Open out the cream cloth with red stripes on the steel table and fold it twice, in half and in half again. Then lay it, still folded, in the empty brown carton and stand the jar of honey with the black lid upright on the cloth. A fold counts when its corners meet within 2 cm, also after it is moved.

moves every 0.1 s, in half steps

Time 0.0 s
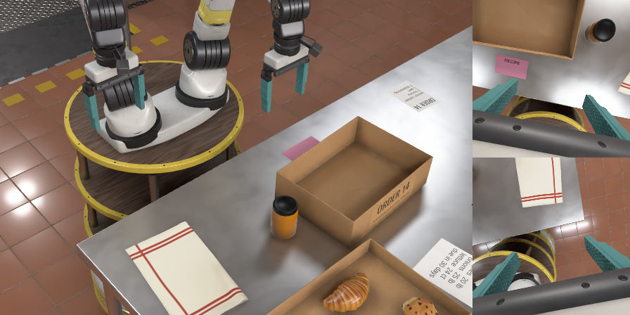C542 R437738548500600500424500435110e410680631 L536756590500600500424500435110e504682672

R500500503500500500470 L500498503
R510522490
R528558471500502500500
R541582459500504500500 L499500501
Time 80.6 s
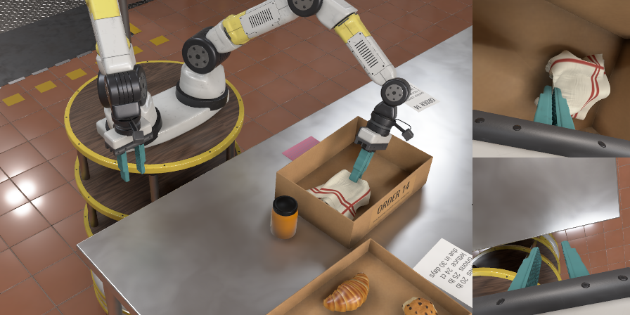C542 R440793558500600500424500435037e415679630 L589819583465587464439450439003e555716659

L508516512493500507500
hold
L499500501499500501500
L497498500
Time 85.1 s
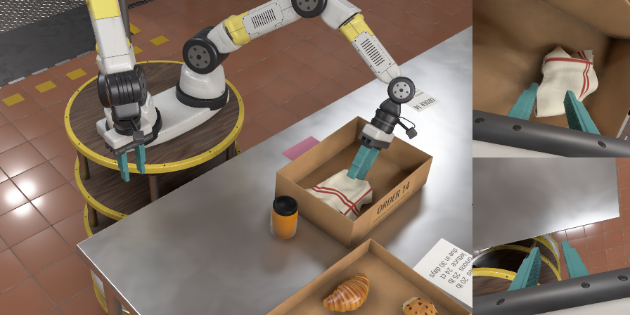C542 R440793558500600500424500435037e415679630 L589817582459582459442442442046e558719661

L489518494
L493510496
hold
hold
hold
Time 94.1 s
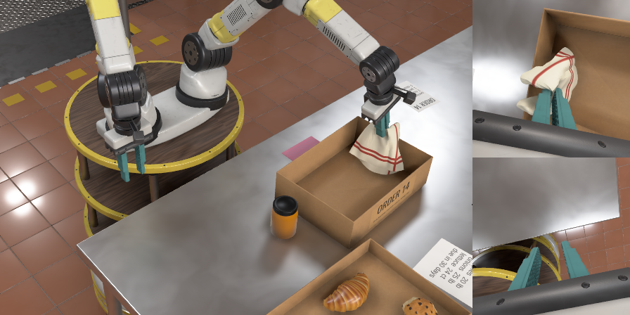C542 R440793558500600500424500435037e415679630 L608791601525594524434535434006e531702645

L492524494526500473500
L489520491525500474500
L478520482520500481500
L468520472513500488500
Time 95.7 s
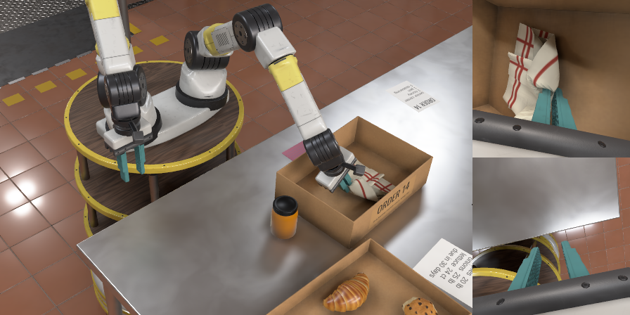C542 R439793558500600500424500435037e415679630 L584820577538585537440553440006e518717616

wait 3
L501498504
hold
L501498504
hold
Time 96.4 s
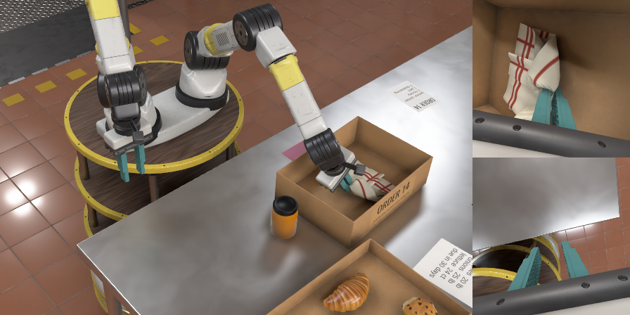C542 R439793558500600500424500435037e415679630 L584820578538585537440553440006e518717617

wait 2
L499498501500500500530
hold
L497494500
L496490498
L490482493
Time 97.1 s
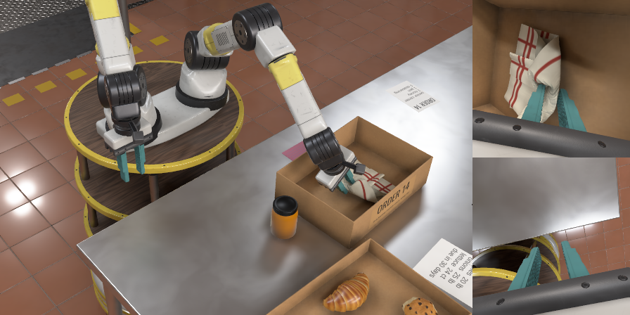C542 R439793558500600500424500435037e415679630 L583819577538585538440553440033e518717617

L486470488497500503500
L488448493490500512500
L497430500479500522500
L507432510474500525500
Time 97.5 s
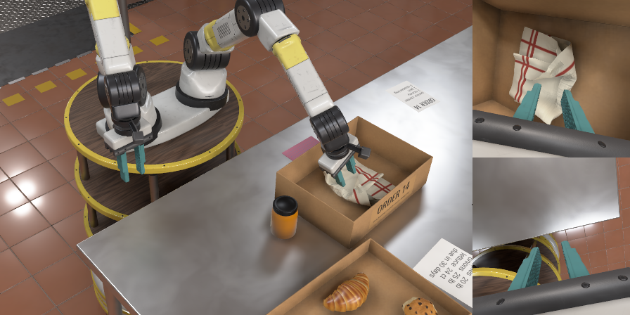C542 R439793558500600500424500435037e415679630 L582807575528592528435540435036e519711623

L514442517472500526500
L519448520474500527500
L523450525474500527500
L523450525474500527500
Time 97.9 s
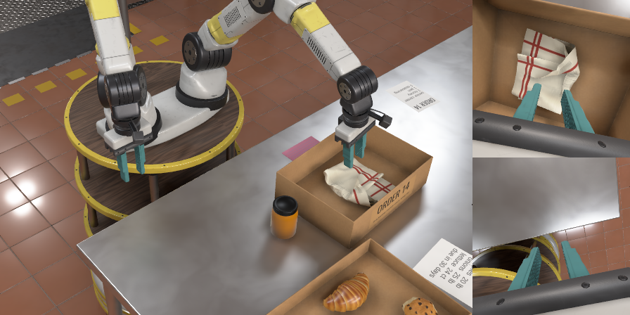C542 R439793558500600500424500435037e415679630 L586797579512599512430516430036e527703639

L519452523477500525500
L511470514484500515500
hold
L499500501
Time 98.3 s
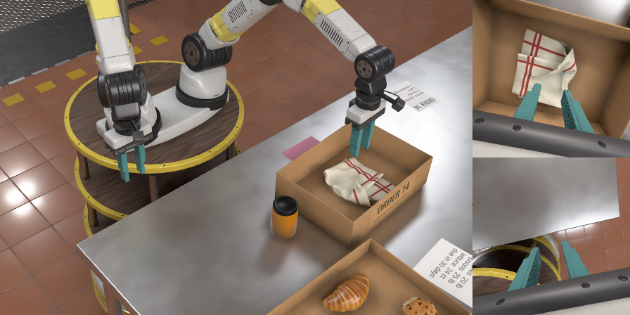C542 R440793558500600500424500435037e415679630 L588790582500600499429500429036e532701647

hold
hold
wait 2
L496500501
hold
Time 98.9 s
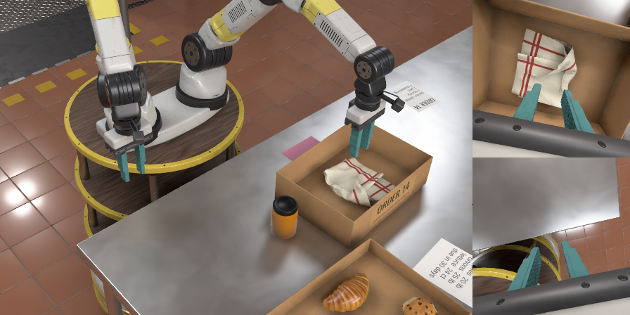C542 R440793558500600500424500435037e415679630 L588791582500600500429500429036e532701647

hold
hold
L494514500491500511494
L490528498481500521500
L492534500475500523500
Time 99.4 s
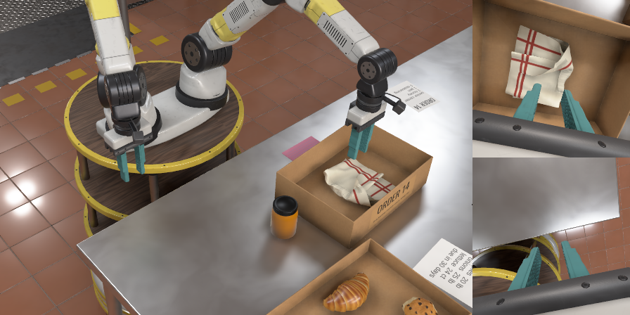C542 R439793558500600500424500435037e415679630 L587793582495600495429493430036e535702649

L489534497474500525500
L489532497475500526500
L490532498475500526500
L490530498474500525500
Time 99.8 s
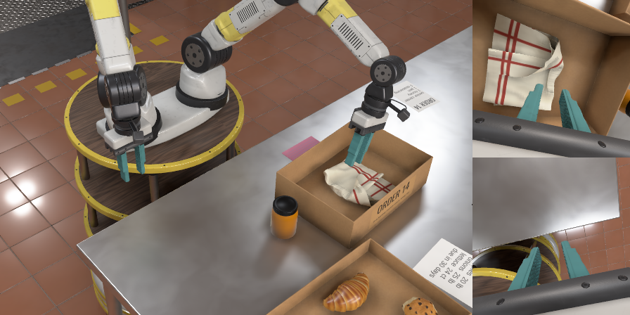C542 R440793558500600500424500435037e415679630 L585801581476595477433467433030e543706655

L489530497474500525500
L489528497475500526500
L490528498477500525500
L492532497480500519500
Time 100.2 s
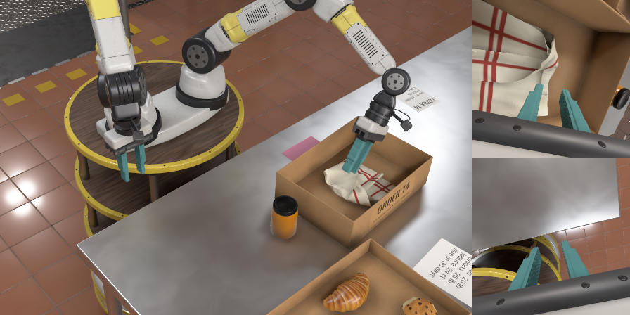C542 R440793558500600500424500435037e415679630 L583807580459582461441443442030e553713660

L490536495484500515500
L490532495488498511500
L492526497493498507500
L494522500496500504500
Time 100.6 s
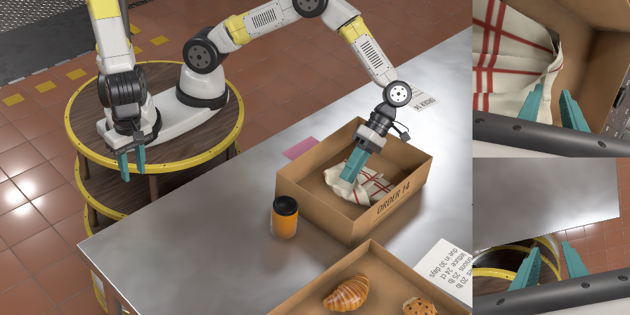C542 R440793558500600500424500435037e415679630 L582815579452573452448432448030e559720662

L494518497496500504500
L496510498
hold
hold
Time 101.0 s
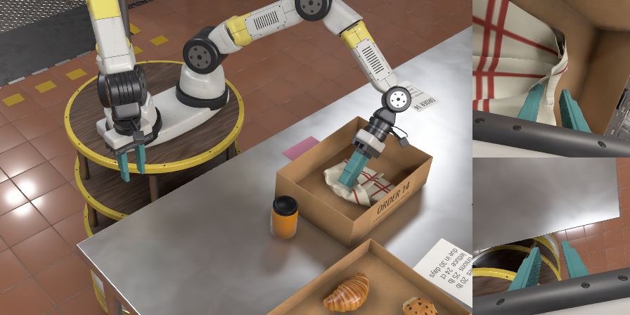C542 R440793558500600500424500435037e415679630 L581818578450571450450429450030e561722663

hold
L501480507507498493484
L504464513517492486500
L504472507524470491500
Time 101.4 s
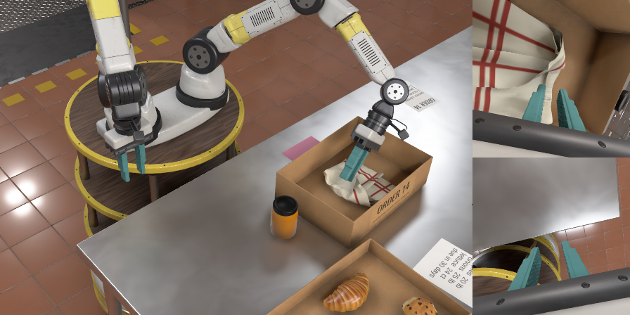C542 R440793558500600500424500435037e415679630 L582814580457577454449437441014e557717662

L506492503530448497500
L504502502533440500500
L501502501531438498500
L503502503530438500500
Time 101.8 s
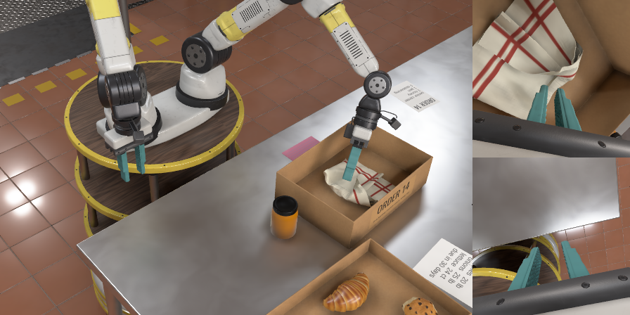C542 R440793558500600500424500435037e415679630 L583814580478588458483454413014e545706658

L501502504530438500500
L501504504533438500500
L501502504533438500500
L500502506531438498500
